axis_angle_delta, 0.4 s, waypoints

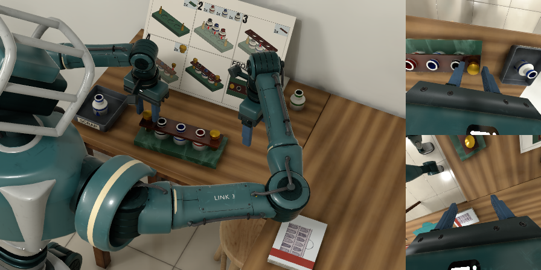R 482 -286 203, 0 0 -100, 100 -5 0, 77. L 471 27 88, 0 0 -100, 1 100 0, 40. Base. Camera -505 -719 1412, 56 33 -76, 53 -85 2

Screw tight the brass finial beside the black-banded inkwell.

right position: 0.0 0.0 0.0
left position: 0.0 0.0 0.0; gripper: 3.8
base: 0.0 0.0 0.0
